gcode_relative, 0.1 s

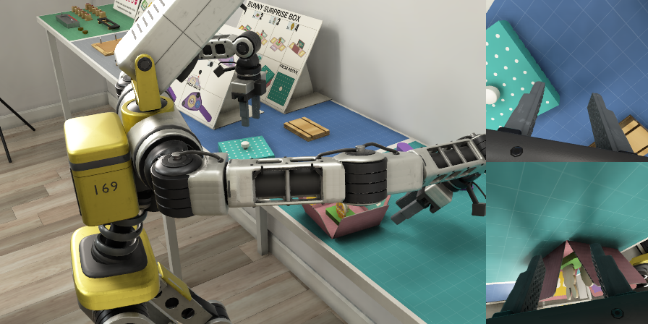R 507 -191 45, -51 44 -74, -66 -75 0, 51. L 361 338 71, 0 0 -100, 75 66 0, 49. Base. Camera -92 -1053 713, 26 84 -47, 95 -32 -5

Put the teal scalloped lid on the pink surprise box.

T2 G91 G1 X-1.5 Y-2.3 Z-0.2
